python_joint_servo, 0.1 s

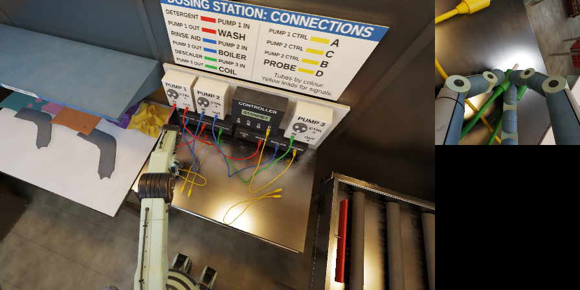R joints -24 59 56 8 102 -106, 413 246 918, -70 -11 -71, -49 80 36, 10, tips 0 -13 146, 9 5 144, -11 11 146. Torso joints 280. Base. Camera 199 -141 1909, 44 20 -88, 38 -93 -2
arm.servo_j([-0.421, 1.027, 0.975, 0.148, 1.777, -1.842])
arm.gripper.move(0.010)
arm.move_thumb(0.000, -0.013, 0.146)
arm.move_index(0.009, 0.005, 0.144)
arm.move_middle(-0.011, 0.011, 0.146)
torso.move(0.280)
base.move(0.000, 0.000, 0.000)

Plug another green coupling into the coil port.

arm.servo_j([-0.416, 0.996, 1.004, 0.169, 1.759, -1.833])
arm.gripper.move(0.000)
arm.move_thumb(0.000, -0.007, 0.144)
arm.move_index(0.005, 0.003, 0.142)
arm.move_middle(-0.005, 0.002, 0.142)
